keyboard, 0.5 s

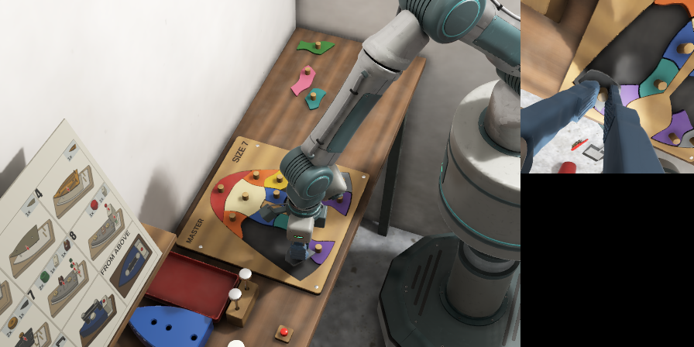R 26 1281 833, -4 100 1, 18 -1 98, 13. Camera 1336, -4 78 63, 100 5 0

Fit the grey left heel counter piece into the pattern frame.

> d3 f12 s14 q4 x4
